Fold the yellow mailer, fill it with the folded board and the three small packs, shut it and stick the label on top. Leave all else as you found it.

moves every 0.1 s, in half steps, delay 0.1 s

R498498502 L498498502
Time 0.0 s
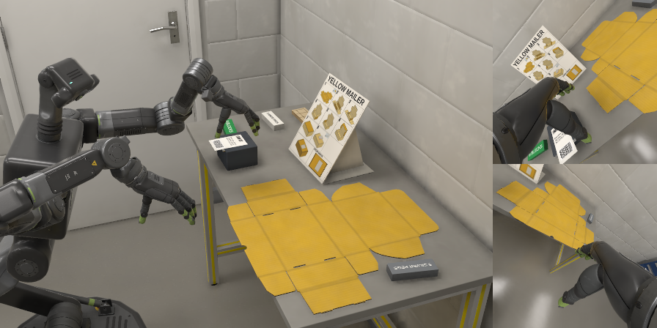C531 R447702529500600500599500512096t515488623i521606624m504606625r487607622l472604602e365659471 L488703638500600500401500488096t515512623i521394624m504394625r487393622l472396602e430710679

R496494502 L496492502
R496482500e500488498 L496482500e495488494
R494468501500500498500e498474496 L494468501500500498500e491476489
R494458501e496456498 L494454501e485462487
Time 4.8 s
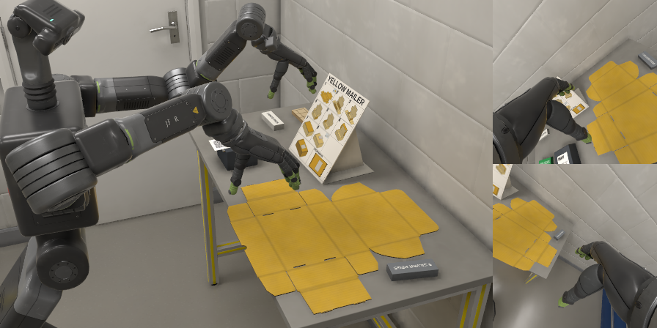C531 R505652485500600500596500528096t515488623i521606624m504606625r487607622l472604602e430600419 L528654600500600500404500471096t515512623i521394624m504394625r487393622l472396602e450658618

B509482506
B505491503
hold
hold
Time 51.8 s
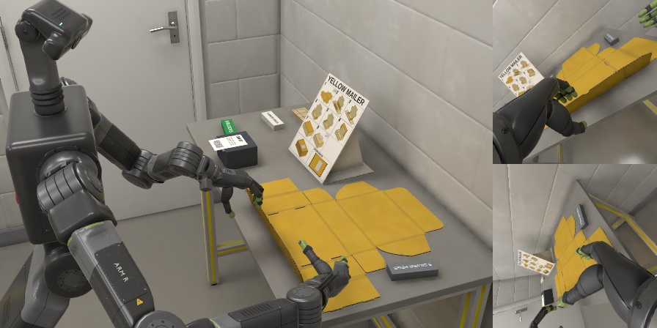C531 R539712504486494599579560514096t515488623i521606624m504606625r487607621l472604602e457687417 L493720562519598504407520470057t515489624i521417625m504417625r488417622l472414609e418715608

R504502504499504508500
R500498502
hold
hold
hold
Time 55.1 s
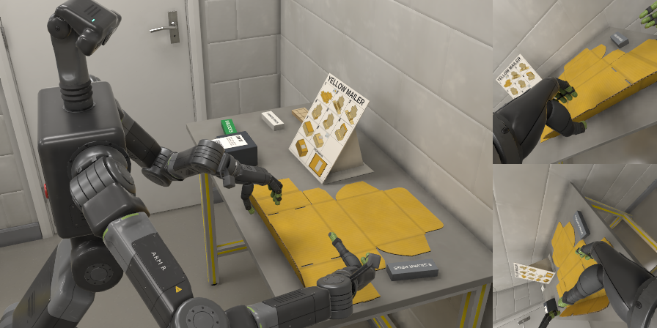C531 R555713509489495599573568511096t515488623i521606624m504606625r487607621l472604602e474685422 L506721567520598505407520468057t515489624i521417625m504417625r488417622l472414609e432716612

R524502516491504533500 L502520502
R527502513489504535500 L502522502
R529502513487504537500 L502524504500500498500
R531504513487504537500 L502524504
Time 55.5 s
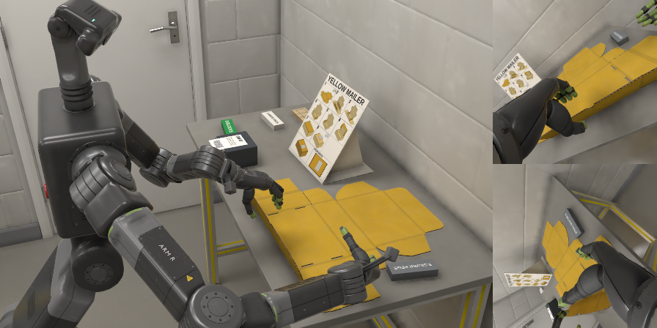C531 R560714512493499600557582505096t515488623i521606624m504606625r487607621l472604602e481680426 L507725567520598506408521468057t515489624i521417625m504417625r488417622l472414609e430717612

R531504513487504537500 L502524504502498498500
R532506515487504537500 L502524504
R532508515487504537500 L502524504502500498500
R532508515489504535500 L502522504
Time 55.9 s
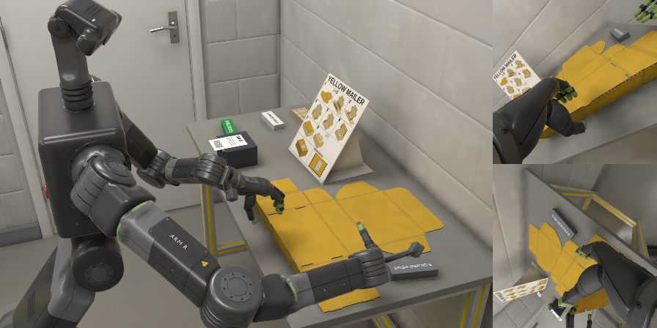C531 R567715514495505600533594497096t515488623i521606624m504606625r487607621l472604602e490677434 L508730567521597507408523468057t515489624i521417625m504417625r488417622l472414609e428718612

R530510517489504535500 L500520504502500498500
R525508514491504531500 L500516502
R521506512492502525500 L500514502500500498500
R513504507494502517500 L498508502500500498500
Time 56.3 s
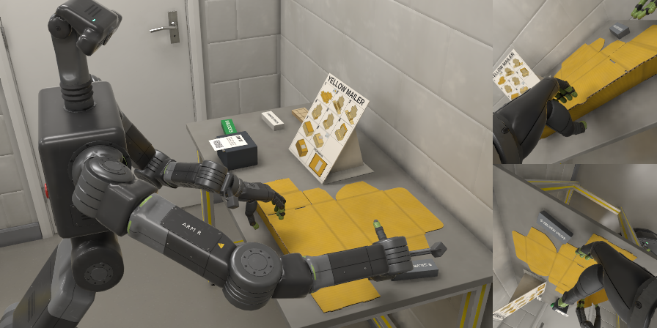C531 R573718517495511599509599489096t515488623i521606624m504606625r487607621l472604602e498675447 L509735568522597508408524468057t515489624i521417625m504417625r488417622l472414609e426719613

R507502505497502510500 L498504502
hold
L498500500
L498498500
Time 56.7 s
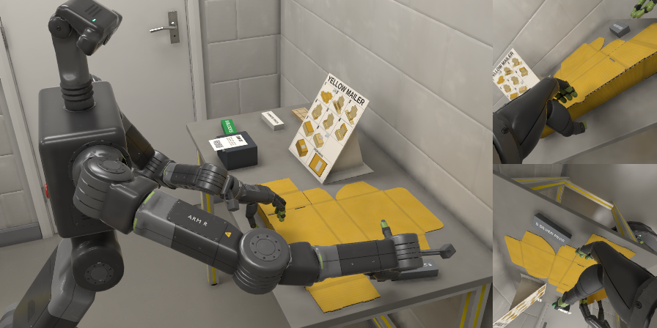C531 R576719518495513599500599487096t515488623i521606624m504606625r487607621l472604602e501674454 L509736568523597508408524468057t515489624i521417625m504417625r488417622l472414609e425719613

R498496500498500500500
hold
hold
R496498502 Lt500494500i500505500m500505500r500505500l500507501
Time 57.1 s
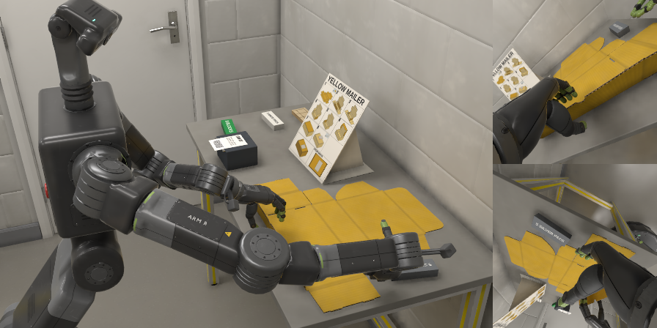C531 R576719517495514599500599486096t515488623i521606624m504606625r487607621l472604602e502673454 L509736568523597508408524468057t515489624i521417625m504417625r488417622l472414609e425719613

hold
Li500505500m500505500r500505500l500506500
Lt500496500i500505500m500505500r500505500l501504500
Lt500496500i500505500m500505500r500505500l500504500
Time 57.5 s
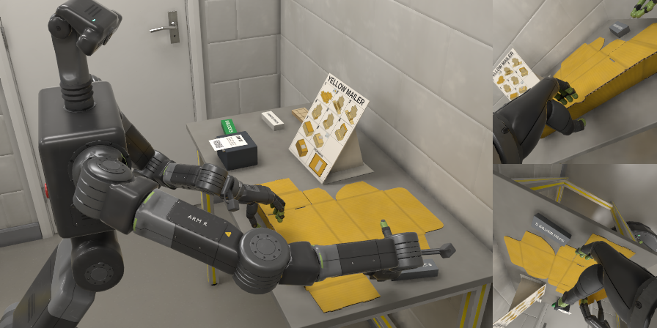C531 R576719518495514599500599486096t515488623i521606624m504606625r487607621l472604602e501673454 L509736568523597508408525468046t515484624i521423625m504422625r488422622l472422609e425719613

Li500505500m500505500r500505500l500505500
Lt500497500i500505500m500505500r500505500l500504500
Lt500497500i500505500m500505500r500505500l500505500
Lt500496500i500505500m500505500r500505500l500505500
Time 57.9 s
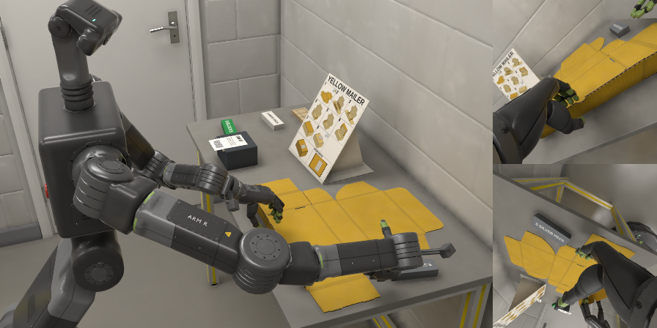C531 R576719518495514599500599486096t515488623i521606624m504606625r487607621l472604602e501673454 L509736568523597508408525468035t515480624i521430625m504429625r488429622l472427609e425719613

Lt500496500i500505500m500505500r500505500l500505500
Lt500496500i500505500m500505500r500505500l500505500
Lt500496500i500505500m500505500r500505500l500505500
Lt500496500i500505500m500505500r500505500l500506500
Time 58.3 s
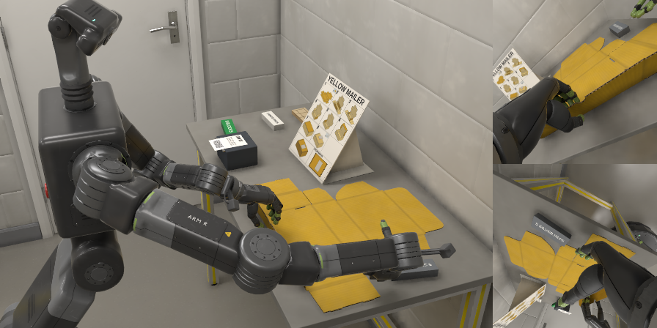C531 R576719518495514599500599486096t515488623i521606624m504606625r487607621l472604602e501673454 L509736568523597508408525468024t515475624i521436625m504436625r488435622l472434609e425719613

Lt500496500i500505500m500505500r500505500l500506500
Lt500496500i500505500m500505500r500505500l501506500
Lt500496500i500505500m500505500r500505500l501506500
Lt500495500i500505500m500505500r500505500l500506500
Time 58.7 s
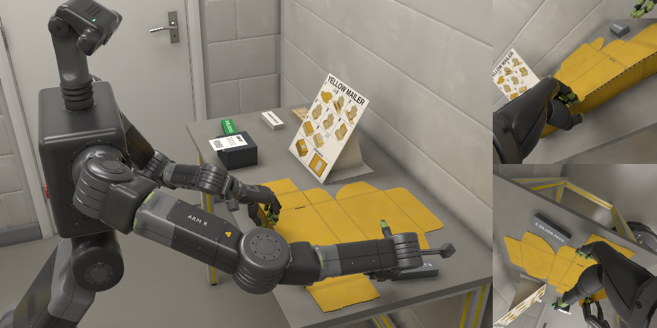C531 R576719518495514599500599486096t515488623i521606624m504606625r487607621l472604602e501673454 L509736568523597508408525468013t515470624i521442625m504442625r488442622l472442609e425719613

Lt500495500i500505500m500505500r500505500
Lt499495500i500505500m500505500r500505500
Lt499495500
Lt500495500
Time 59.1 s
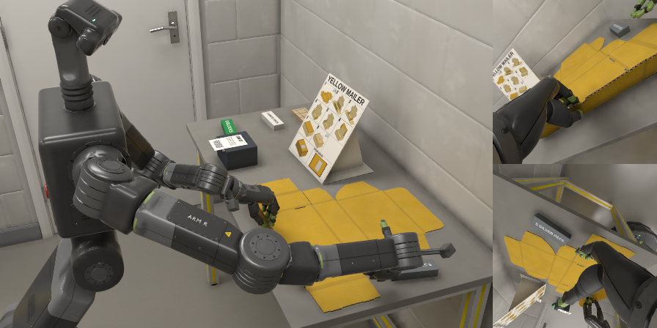C531 R576719518495514599500599486096t515488623i521606624m504606625r487607621l472604602e501673454 L509736568523597508408525468002t515465624i521448626m504448626r488448622l472447609e425719613

Lt501493498i500505498m500502499r500505500l500504500
Lt502481492i499511495m500505497
Lt504470485i498517492m501509495r501506497
Lt504468483i498517492r501507496
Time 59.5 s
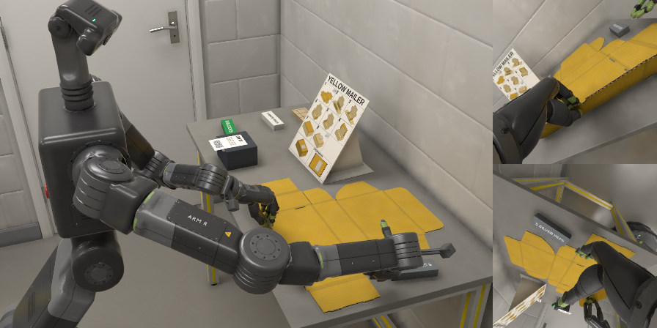C531 R576719518495514599500599486096t515488623i521606624m504606625r487607621l472604602e501673454 L509736568523597508408524468000t515463624i521450625m504449625r487450623l472450610e425719613

Lt504468484i498517492m501509496
Lr501506497
hold
hold
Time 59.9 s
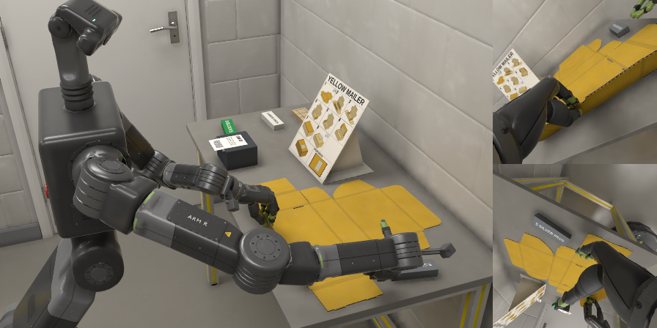C531 R576719518495514599500599486096t515488623i521606624m504606625r487607621l472604602e501673454 L509736568523597508408525468000t515462624i520450625m506450625r487451622l472451609e425719613

hold
L494498501
L490496499
L480492496500500498500e496500504
L471488493
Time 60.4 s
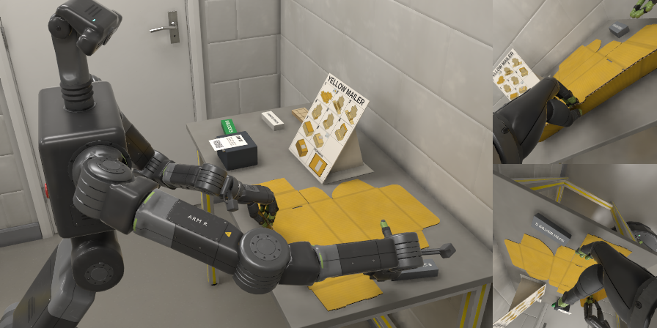C531 R576719518495514599500599486096t515488623i521606624m504606625r487607621l472604602e501673454 L508736568523597508408525468000t515462624i520450625m506450625r487451622l472451609e425719613

L465484489500502496500
L463480489
L461476490
L463474491502502498500
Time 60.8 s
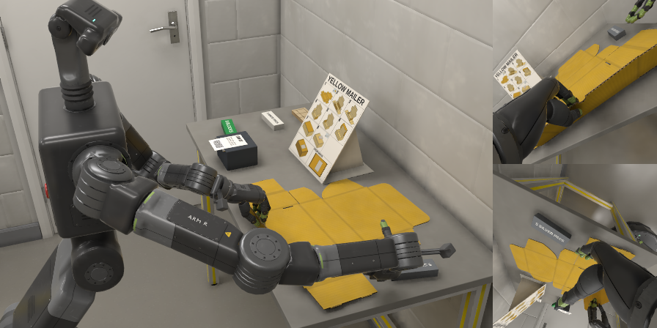C531 R576719518495514599500599486096t515488623i521606624m504606625r487607621l472604602e501673454 L502733566525596508409527469000t516462624i520450625m506450625r487452621l472451609e422720614

L467470491502502496500
L469466493501502494500
L471462493501502494500
L473458493501502494500e506496501
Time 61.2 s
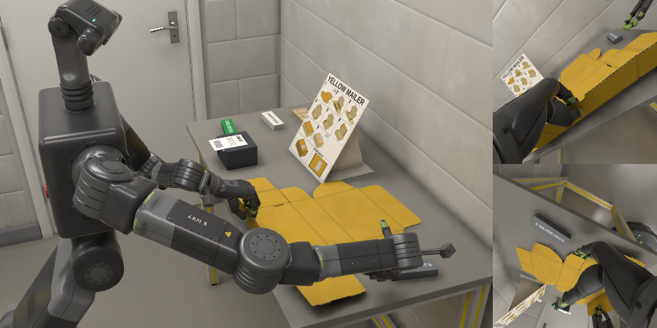C531 R576719518495514599500599486096t515488623i521606624m504606625r487607621l472604602e501673454 L496728564528596508409529471000t516462624i520449625m506450625r487452621l472451609e421721613

L475456494501504494500
L482454498501504494500
L488456499501502494500t503469485i499519491m499508495r502505498
L492456501501500492500
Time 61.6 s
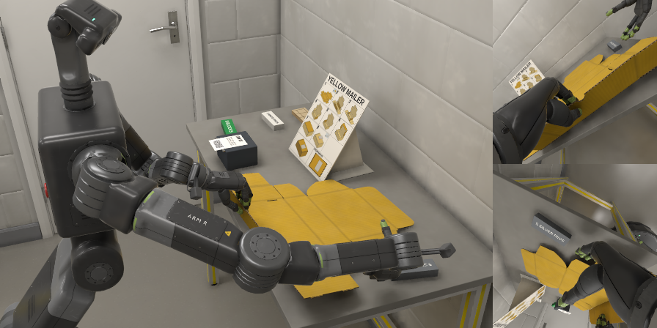C531 R576719518495514599500599486096t515488623i521606624m504606625r487607621l472604602e502673454 L492720563532594509409533474000t516462624i520449626m506450625r487452621l472451609e422720613

L494456501501500492500
L494456499501500494500
L494458499501500494500
L494464499501498494500e525494492
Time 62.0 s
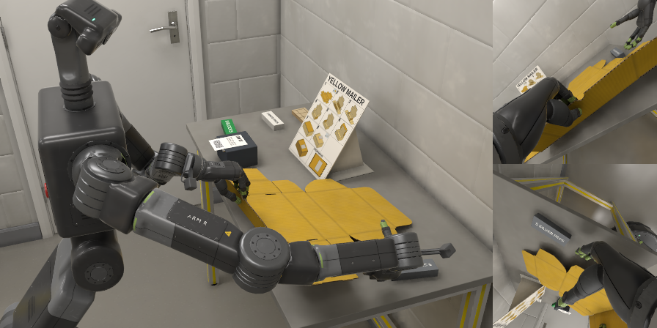C531 R576719518495514599500599486096t515488623i521606624m504606625r487607621l472604602e502673454 L491711562537593510411538474000t516461624i520449626m504450625r488452622l472451609e425719612

L494476501
L496484500502500498500
L498490502
hold
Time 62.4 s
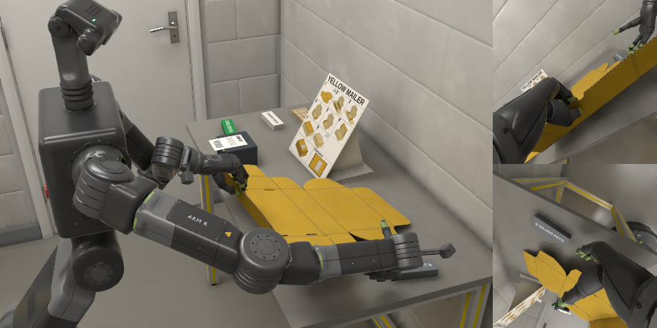C531 R576719518495514599500599486096t515488623i521606624m504606625r487607621l472604602e502673454 L490706562539591511412541475000t516461624i520449626m504450625r488452622l472451609e429718610

hold
hold
R498502504
R499506506500498500500 Lt502470485i499520490m501507496
R499514512
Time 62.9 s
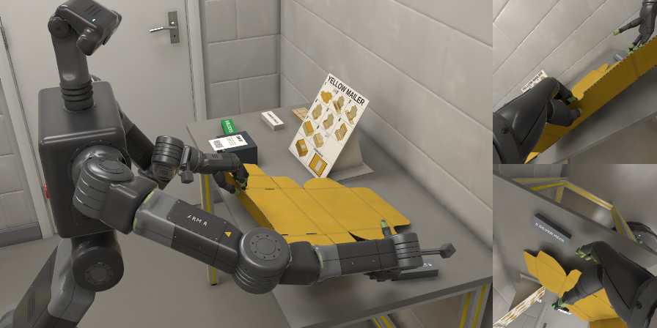C531 R576719518495514599500599486096t515488623i521606624m504606625r487607621l472604602e502673454 L491705562539591511412541475000t516461624i520449626m504450625r488452622l472451609e429718610

R500520516500496500500
R498524524502496498500 L496498500
R499522528502496498500
R499514532500496500500
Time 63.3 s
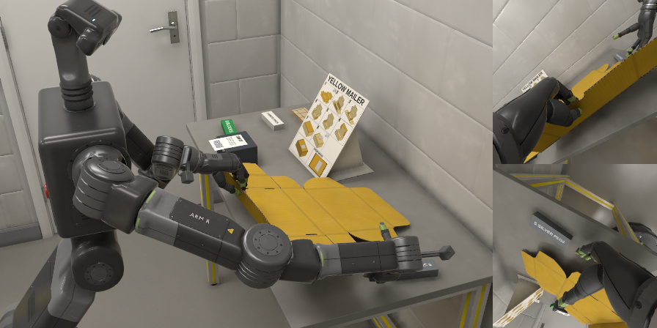C531 R576723521493514599501599486096t515488623i521606624m504606625r487607621l472604602e503675460 L491705562539591511412541475000t516461624i521449626m505450625r488452622l472451609e430718610

R499506536
R500502540
R500502542500498500500
R500500544
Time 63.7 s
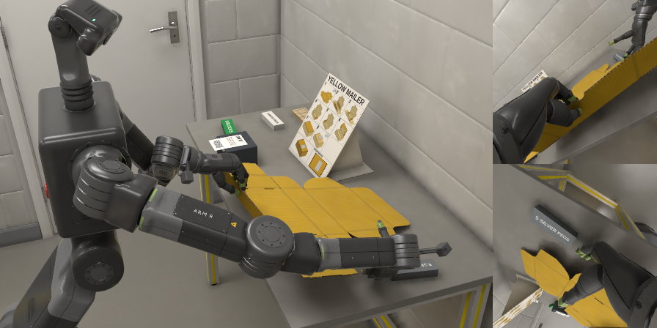C531 R576726527491513599501599487096t515488623i521606624m504606625r487607621l472604602e504676467 L490705562539591511412541475000t516461624i521449626m505450625r488452622l472451609e430718610

R499500548
R497500549500498498500 L498498502
R495498549
R494498545
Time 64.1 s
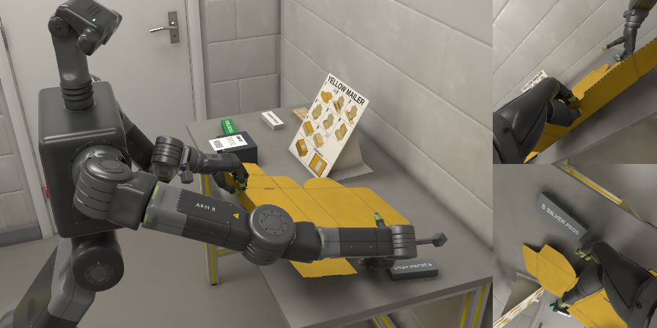C531 R576727537489513599501599487096t515488623i521606624m504606625r487607621l472604602e505675477 L490705562539591511412541475000t516461624i521449626m505450625r488452622l472451609e430718610

R496498539498500500500
R497496530
R496496520
hold
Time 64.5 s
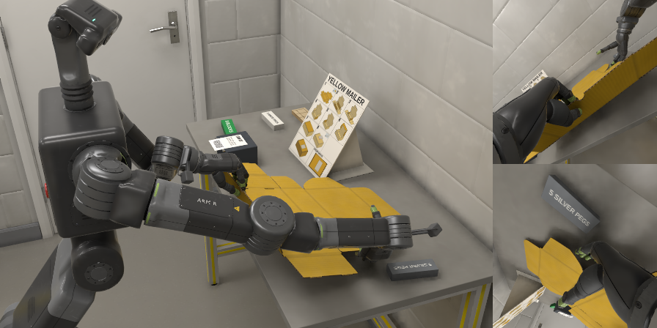C531 R576727544489514598502599486096t515488623i521606624m504606625r487607621l472604602e505675483 L490705562539591511412541475000t516461624i521449626m505450625r488452622l472451609e430718610

hold
hold
hold
L496500500t501471486i498520491m500508496
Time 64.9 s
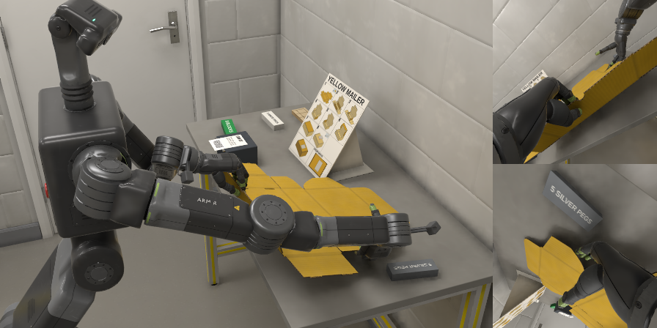C531 R575727545489514598502599486096t515488623i521606624m504606625r487607621l472604602e505675483 L490705562539591511412541475000t516461624i521449626m505450625r488452622l472451609e430718610

L494504501498502500500
R498496500500498500500 L492512501498504502500
L490520501498506502500
L488528501498508504500
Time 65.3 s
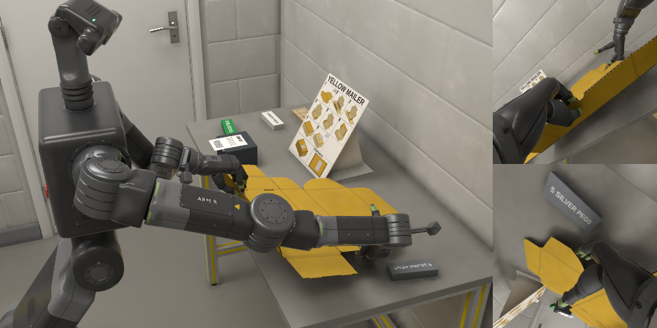C531 R576727545488514598502599486096t515488623i521606624m504606625r487607621l472604602e505674484 L490707562538592510411540476000t516461624i521449626m504450625r488452622l472451609e428718611

R496498502 L488532501498510504500
L488534497499510506500
L488536497499508506500i498521490m501507496
L490536497499504506500
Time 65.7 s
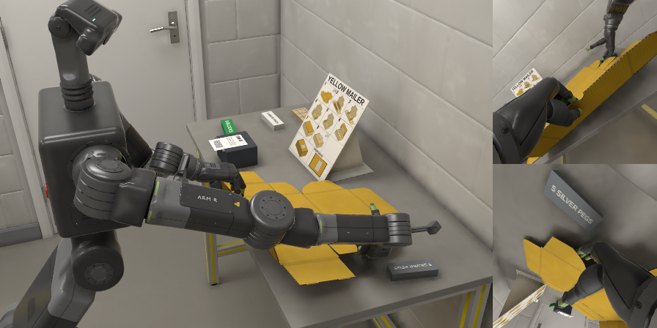C531 R575727546488514598502599486096t515488623i521606624m504606625r487607621l472604602e505674486 L488714562536593506409536481000t516461624i521448626m504451625r488454621l472451609e422719615

L490536499499502506500e483500514
Ri501500500 L492536497501502506500r500502499
L492538499501504506500
L494538499499502506500
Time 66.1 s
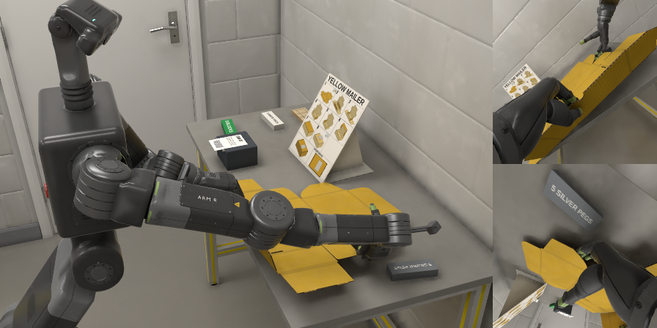C531 R575727546488514598502599486096t515488623i521606624m504606625r487607621l472604602e505674486 L486722561532595505407532483000t517461624i522448626m505451625r488455621l472451609e418720617

L494536501499502506500
L496536500499502508500
L498536500499502508500
Ri500498501 L500532500
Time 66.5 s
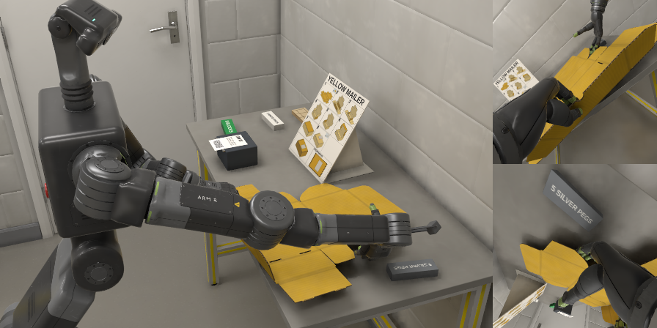C531 R575727546488514598502599486096t515488623i521607624m504606625r487607621l472604602e505674486 L485730561527596504405528483000t517462624i522448626m505451625r488455620l472451609e414720619

L498526500500500504500t499470485r500501500
L498518500500500504500
L498510500
hold
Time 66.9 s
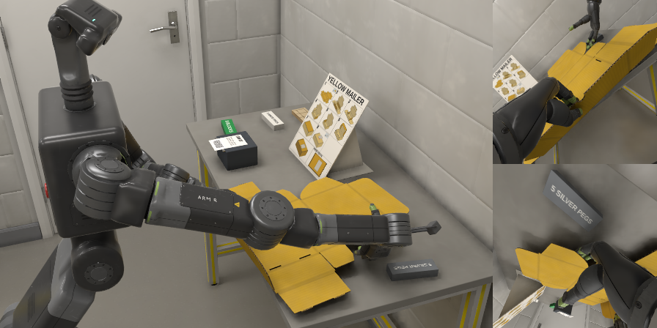C531 R575727545488514598502599486096t515488623i521605624m504606625r487607621l472604602e505674486 L486735561525597504405525483000t517462624i522448626m505451625r488455621l472451609e412721619

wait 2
R498496498
R498496496
R497498490 L496498502500502502500
R495500488
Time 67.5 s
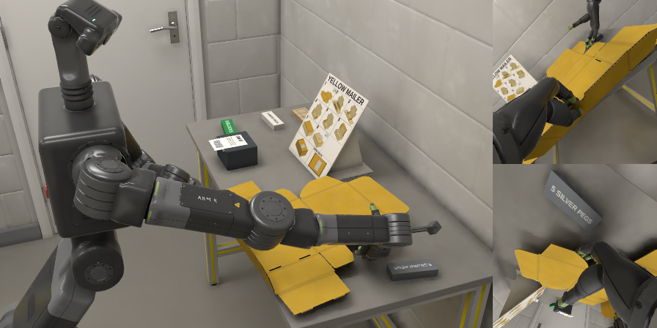C531 R575727545488514598502599486096t515488623i521605624m504606625r487607621l472604602e505674485 L486735561525597504405525483000t517462624i522448626m505451625r488455621l472451609e412721619

R495500484
R494498482 L498498500500502500500
R494498480 L498498498500504500500
R494498480i500501500e499500468
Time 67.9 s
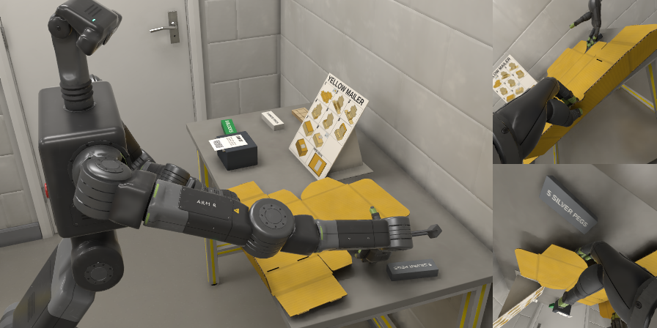C531 R575727542488514598502599486096t515488623i521605624m504606625r487607621l472604602e505675480 L485735561524597504404524484000t517462624i522449626m505451625r488455621l472451609e412721619

R494500480 Lt498470485m500506497
R496498480 L496498500500502500500
R496498482 Le505494508
R496498484 L496500500500502500500
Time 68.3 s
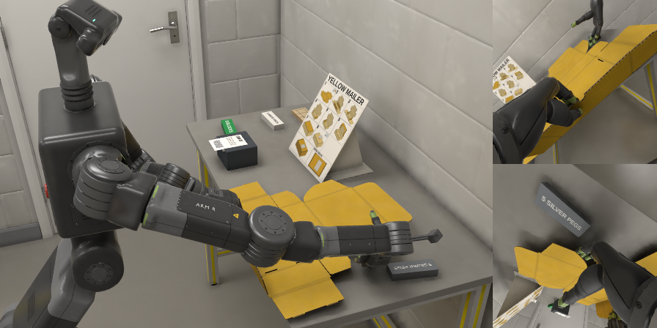C531 R574727538488514598502599486096t515488623i521606624m504606625r487607621l472604602e505676474 L485735561524597503404524486000t516462624i522449626m505451625r488454621l472451609e412721620

R495498490
R497496494
R498496498
hold
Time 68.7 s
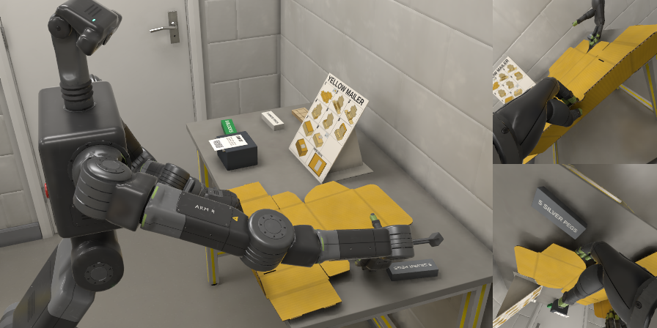C531 R574728536488514598502599486096t515488623i521606624m504606625r487607621l472604602e504676472 L485736561524597503404524487000t516462624i522449626m505451625r488454621l472451609e413720621

hold
Ri500499500
hold
L496496498
Ri500499501
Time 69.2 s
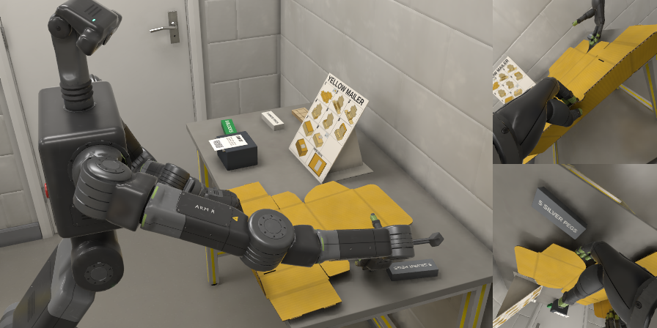C531 R574727536488514598502599486096t515488623i521606624m504606625r487607621l472604602e504676472 L485736561524597503404524487000t516462624i522449626m505451625r488454621l472451609e413720621

hold
hold
Ri500498500 L498500500t498470485i497522489
L498504500
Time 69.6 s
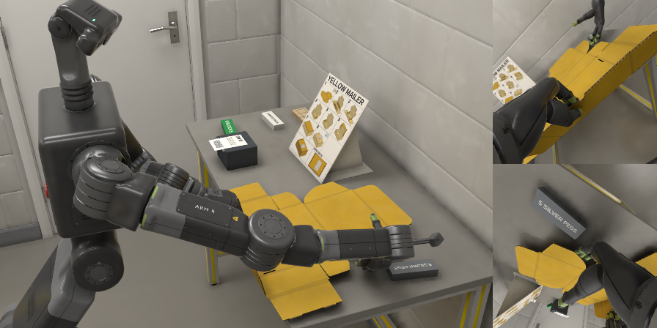C531 R574727536488514598502599486096t515488623i521606624m504606625r487607621l472604602e504676472 L485735560524597503404524487000t516462624i522449626m505451625r488454621l472451609e413720620

L498506500
Ri500499501 L498506500
Ri500496502 L498504502
L498506502
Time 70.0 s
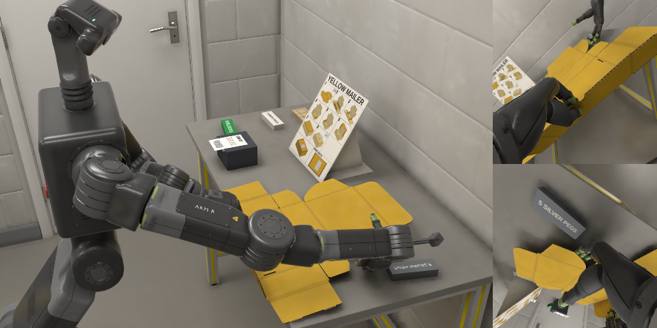C531 R574727536488514598502599486096t515488623i521606624m504606625r487607621l472604602e504676472 L485737560524597503404524487000t516462624i521449626m505451625r488454621l472451609e412720620

Ri499495501 L496506502
L496508502
Ri500500499 L498508502
Ri500505499 L498498502500500500500
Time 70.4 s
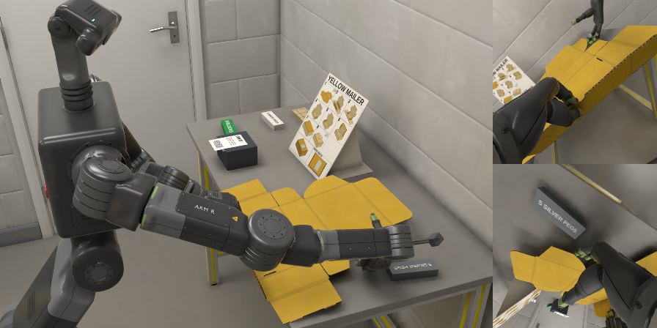C531 R574727536488514598502599486096t515488623i520600626m504606625r487607621l472604602e504676472 L485737560524597503404525487000t516462624i520449626m505451625r488454621l472451609e412720621

hold
Ri500503499
hold
hold
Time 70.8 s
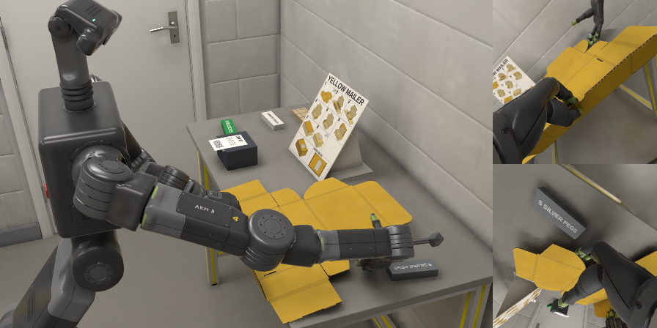C531 R574727536488514598502599486096t515488623i521604625m504606625r487607621l472604602e504676472 L485737560524597503404525487000t515462624i520449626m505451625r488454621l472451609e412720621

Ri501503499
hold
R498498500i501505498 L500500502500500502500
R498502500i500503499
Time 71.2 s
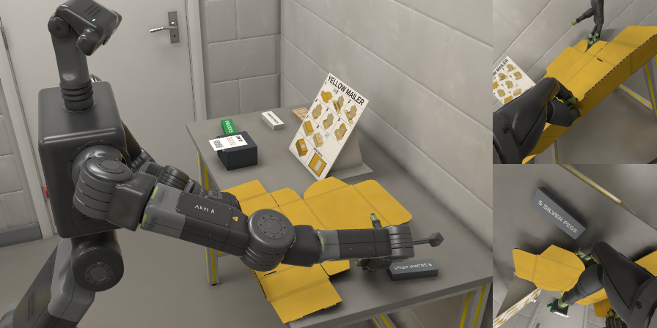C531 R574727536488514598502599486096t515488623i521604625m504606625r487607621l472604602e505676472 L485737560524597503404525487000t515462624i520449626m505451625r488454621l472451609e412720621

R500506498i500502499 Li498523488m500505497
R500508498
R500506504500502500500
R499504514500504500500
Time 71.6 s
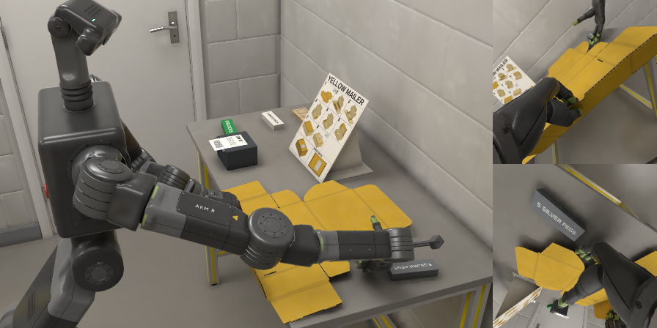C531 R574729535488514598502599487096t515488623i521606624m504606625r487607621l472604602e505676474 L485737560524597503404524487000t516462624i521449626m505451625r488454621l472451609e412720620

R500500522500506500500i500499501
R499496528
R499496528500504500500 L496502500
R498496526i499498501
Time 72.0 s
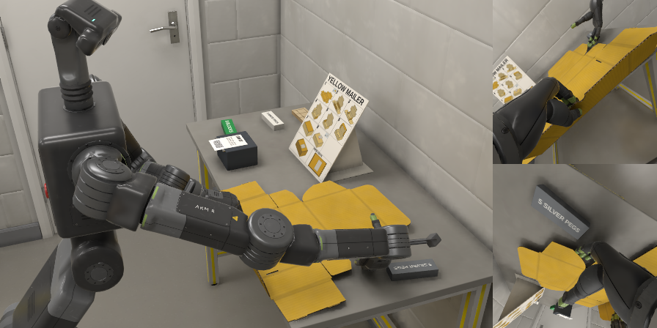C531 R575729539491514599501599486096t515488623i522607624m504606625r487607621l472604602e504677474 L485737561524597503404524486000t516462624i521448626m505451624r488455621l472451609e412720620

R498498522 Lt498471486m500504498
R498498520500502500500i499497501 L498502500
R498498516
R497498510
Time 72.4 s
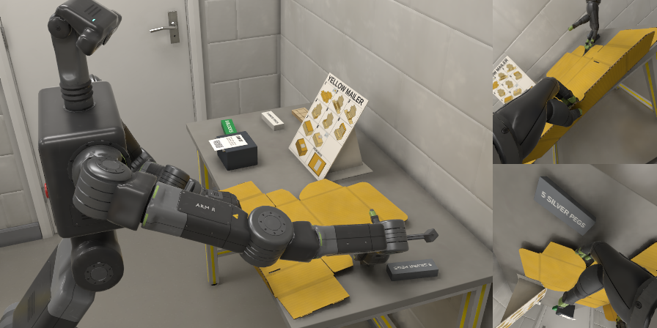C531 R575729543493514599501599486096t515488623i521605624m504606625r487607621l472604602e504677477 L485737561524597503404524486000t516462624i521448626m504451624r488455621l472451609e412720620

R497496508
Ri500501500
hold
hold
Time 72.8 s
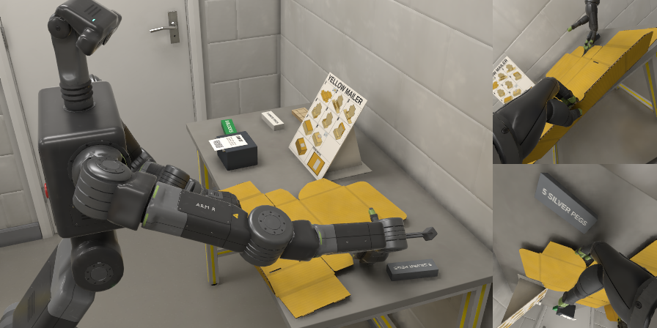C531 R575729545493514599501599486096t515488623i521605624m504606625r487607621l472604602e504677477 L485737561524597503404524486000t516462624i521448626m504451624r488455621l472451609e412720620

hold
Ri500501500
hold
R498498496
R497496490
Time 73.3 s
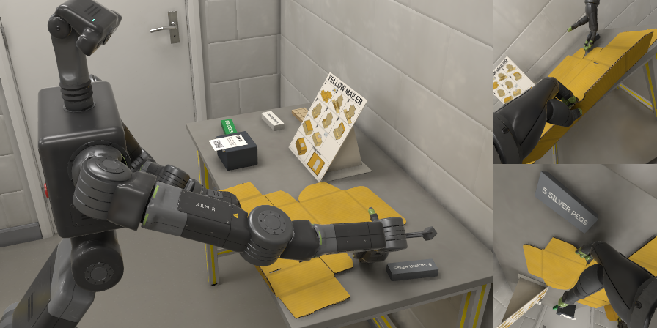C531 R574729545493514599501599486096t515488623i521605624m504606625r487607621l472604602e504677477 L485737561524597503404524486000t516462624i521448626m504451624r488455621l472451609e412720620

R498494482 L496500500
R500490476500502500500 L496500500500502500500t497470485m500503499r500499500
R501488468 L496498500
R500488462 L496498500
